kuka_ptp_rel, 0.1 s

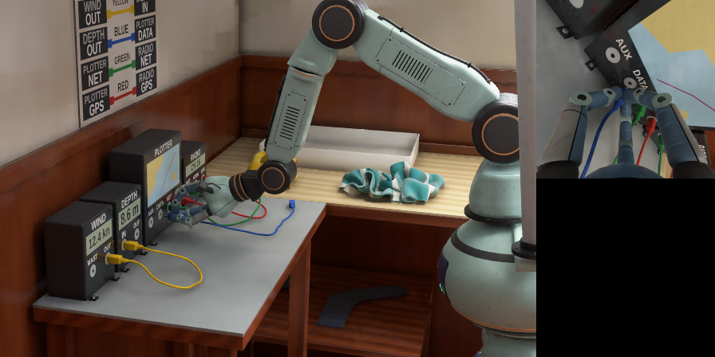R joints 1 47 111 -2 -50 61, 651 -8 879, 90 0 -44, 22 -87 45, 6, tips 0 -14 145, 4 1 141, -12 7 145. Torso joints 280. Base. Camera 15 1644 1487, 24 -93 -29, -97 -26 2

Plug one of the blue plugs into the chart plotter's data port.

GRIP(0.0)
SET_thumb({thumb_x 0.0, thumb_y 0.3, thumb_z -1.4})
SET_index({index_x 0.6, index_y 1.0, index_z 1.6})
